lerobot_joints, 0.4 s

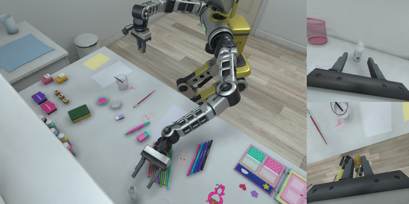R joints 106 -16 -82 44 -81 103 -159, 470 113 165, 0 0 -100, 64 -77 0, 24. L joints 93 81 -119 62 1 -32 -66, 473 793 57, 58 78 -23, 81 -59 0, 60. Torso joints 209. Camera 430 1083 837, -1 -65 -76, -100 3 -1
{"right_j1.pos": 106.3, "right_j2.pos": -15.8, "right_j3.pos": -82.4, "right_j4.pos": 43.7, "right_j5.pos": -81.3, "right_j6.pos": 103.5, "right_j7.pos": -158.6, "right_grip.pos": 22, "left_j1.pos": 92.6, "left_j2.pos": 81.3, "left_j3.pos": -119.5, "left_j4.pos": 62.5, "left_j5.pos": 0.5, "left_j6.pos": -32.0, "left_j7.pos": -66.5, "left_grip.pos": 55, "t1.pos": 208.9}

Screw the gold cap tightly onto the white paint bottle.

{"right_j1.pos": 106.3, "right_j2.pos": -15.8, "right_j3.pos": -82.3, "right_j4.pos": 43.6, "right_j5.pos": -81.3, "right_j6.pos": 103.5, "right_j7.pos": -158.6, "right_grip.pos": 17, "left_j1.pos": 87.5, "left_j2.pos": 73.3, "left_j3.pos": -119.6, "left_j4.pos": 47.5, "left_j5.pos": 1.5, "left_j6.pos": -24.3, "left_j7.pos": -61.5, "left_grip.pos": 55, "t1.pos": 208.9}
